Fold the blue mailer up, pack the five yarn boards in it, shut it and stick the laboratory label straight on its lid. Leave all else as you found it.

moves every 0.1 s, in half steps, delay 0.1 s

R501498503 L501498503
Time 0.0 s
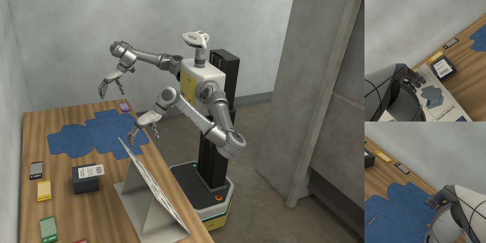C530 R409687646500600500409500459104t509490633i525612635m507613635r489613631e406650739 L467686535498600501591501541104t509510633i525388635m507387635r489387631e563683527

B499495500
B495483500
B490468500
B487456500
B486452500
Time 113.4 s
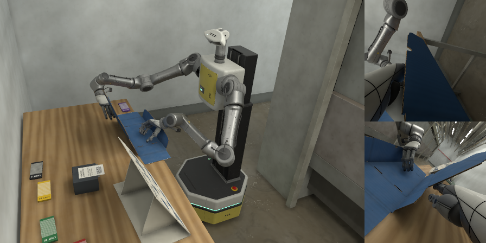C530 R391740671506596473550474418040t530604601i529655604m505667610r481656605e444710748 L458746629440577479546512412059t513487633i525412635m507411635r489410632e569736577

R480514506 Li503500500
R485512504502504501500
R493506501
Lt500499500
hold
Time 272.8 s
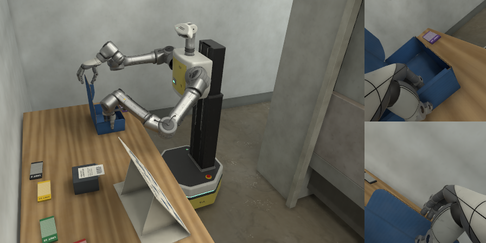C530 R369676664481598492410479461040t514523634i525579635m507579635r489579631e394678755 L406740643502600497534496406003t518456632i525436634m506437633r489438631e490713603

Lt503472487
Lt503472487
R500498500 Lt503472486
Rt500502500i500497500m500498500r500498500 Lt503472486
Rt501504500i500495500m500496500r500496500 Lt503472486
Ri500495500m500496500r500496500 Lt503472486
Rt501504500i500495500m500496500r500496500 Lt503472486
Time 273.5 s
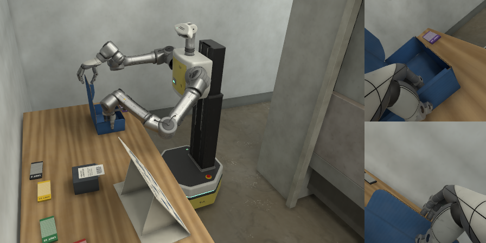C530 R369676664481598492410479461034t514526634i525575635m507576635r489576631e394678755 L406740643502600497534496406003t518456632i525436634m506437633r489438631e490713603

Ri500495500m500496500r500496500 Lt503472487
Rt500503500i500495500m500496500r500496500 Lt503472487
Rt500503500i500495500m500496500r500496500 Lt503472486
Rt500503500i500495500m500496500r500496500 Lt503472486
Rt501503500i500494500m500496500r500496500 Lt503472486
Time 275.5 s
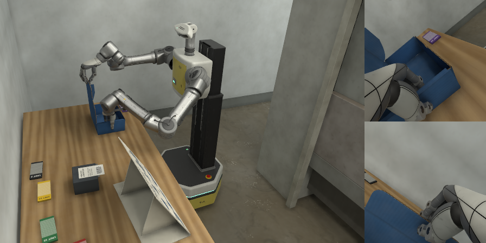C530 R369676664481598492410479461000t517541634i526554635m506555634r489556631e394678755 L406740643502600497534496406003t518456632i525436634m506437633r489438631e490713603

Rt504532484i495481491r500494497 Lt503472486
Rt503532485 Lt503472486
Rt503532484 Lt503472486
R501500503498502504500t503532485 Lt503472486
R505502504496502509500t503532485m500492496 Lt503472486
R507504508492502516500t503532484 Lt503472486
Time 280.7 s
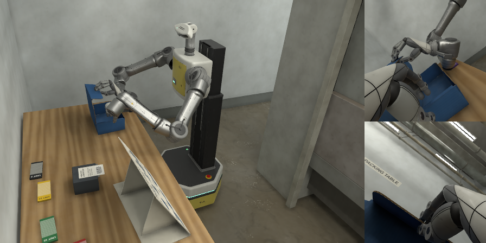C530 R380693670409505459495400499000t517541634i524555635m507555635r489555631e397706772 L411719633485592537537539416034t515474634i525424636m506424635r489424631e504715597

Rt500531485 L495496449528498511500
Rt500531485 L486498454527498513500
Rt500531485 L477500459525496512500
Rt499531485 L455502455524496511500
Rt499531485 L432502446524496511500
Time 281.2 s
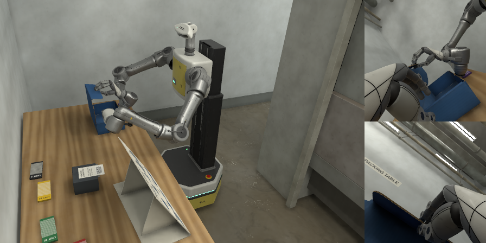C530 R380693670409505459495400499000t517541634i524555635m507555635r489555631e397706773 L409717622476579556533561428034t515474634i525424636m506424635r489424631e503718600

Rt499531485 L421506447524496511500
Rt499531485 L425512458521496512500
Rt499531485 L438510486514500509500
Rt499531485 L453506515505504503500
Rt499531485 L466502535500506500500
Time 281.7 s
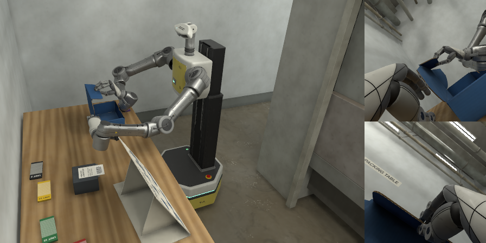C530 R380693670409505460495400499000t517541634i524555635m507555635r489555631e397706772 L390719610467561572527580446034t515474634i525424636m506424635r489424631e481707606

Rt499531485 L476500542497506501500
Rt499531485 L495498535
Rt499531485 L515498525
Rt499531485 L529498518498496499500
Rt499531485 L532496522500494500500
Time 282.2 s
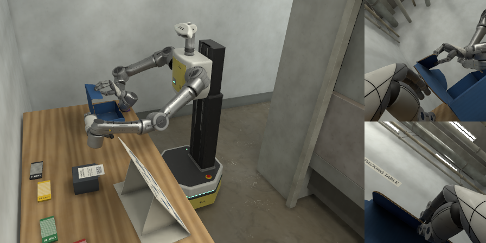C530 R380693670409505459495400499000t517541634i524555635m507555635r489555631e397706772 L385720617470560574524580444034t515474634i525424636m506424635r489424631e477708610

Rt499531485 L529496527500492500500i500500499e552548493
Rt499531485 L528496531500492500500e549542494
Rt499531484 L522496528502490501500
Rt499531484 L517496526502490501500
Rt499531484 L511498523502490501500i501497501
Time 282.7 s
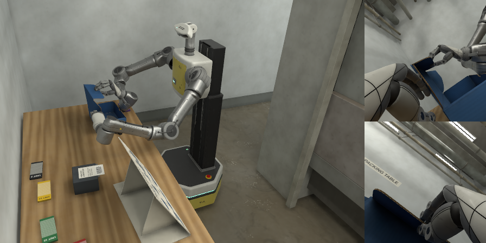C530 R380693670409505459495400499000t517541634i524555635m507556635r489555631e397706773 L393719623464561571529579446032t515474634i524427635m506424635r489424631e492721608

Rt499532484 L510498522500488500500
Rt499532485 L510498520500488500500i501496501
Rt499532485 L510498522500488500500
Rt499532485 L508498521499488502500i501495501
Rt499532485 L508498521499488502500
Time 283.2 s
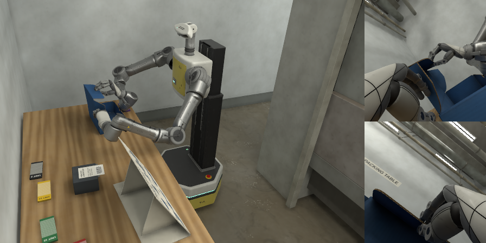C530 R380693670409505459495400499000t517541634i524554635m507555635r489554631e397706773 L395719628457561567535579450033t515474634i525427635m506424635r489424631e501728608

Rt499532484 L506498520500490500500i501495501
Rt498532484 L504498520500490500500i501494501
Rt498532484 L504496520500488500500
Rt498532484 L503498521502488501500i501494501
Rt498532484r500496498 L501498521499488502500
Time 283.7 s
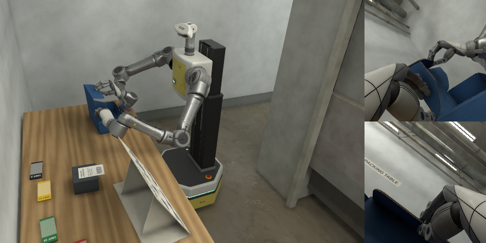C530 R380693670409505459495400499000t517541634i524554635m507555635r489554631e397706773 L396719632451561562540579453033t515474634i525426635m506424635r489424631e508733609

Rt498532484 L500498520499488502500i501494501
Rt498532484 L499498515
Rt498532484
Rt498532484
Rt498532484 L498498504500500500500
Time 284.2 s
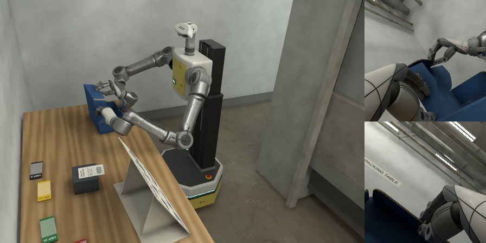C530 R380693670409505459495400499000t517541634i524554635m507555635r489554631e397706773 L396719635446561558543579457034t515474634i525424635m506424635r489424631e512737611

Rt498532484
Rt498532484
Rt499528488i496482492 L499498502
Rt498514496i498492497m499497499r500498499 L508496497500496500500
R502502501t500499500i499500500m500501500r500501500 L519494491498492499500e525500490
R502496501i499501500 L535492486496488498500e544500485
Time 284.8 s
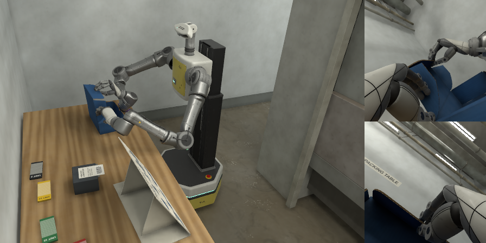C530 R380693670409505459495400499000t517540634i525555636m507555635r489554631e397706773 L397718635445561557543579457034t515474634i525423636m506424635r489424631e512737611

R503490504t500500499r500501500 L548488478496486498500i500498500
R505488504t500500499i500500499m500501499r500501500 L552486474498484499500
R508488506t500499499i500501499m500502499r500502500 L553486472499484497500i500501500
R515490509502500496500t499495500i500506499m500507500r500505500 L552484469497484496500
R525490516506498492500t499492500i500513499m500510500r500512500 L550484468497484496500i500503500
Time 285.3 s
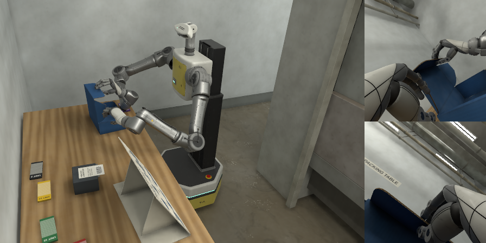C530 R382690671409506460494400498004t517538633i524558635m507559635r488558631e397705773 L409716627439563547551577462035t515474634i525421636m506424635r489424631e528737607

R538490527509496486500t498490501i500518499m500511501r500517499e498498514 L550484468498486495500
R547488535509496480500t498490501i500515500m499511501r501513499e499500517 L551484471498486495500
R547492535511496476500t498489501i501509501m499511500r501513500e500504513 L551482471498486495500i500501500
R542494533512498475500t498489500i501507501m499513499r500509501e503508508 L550482468496486494500
R536498532514500475500t498489499i500508500m500511499r499509501e509522504 L549484466496486494500
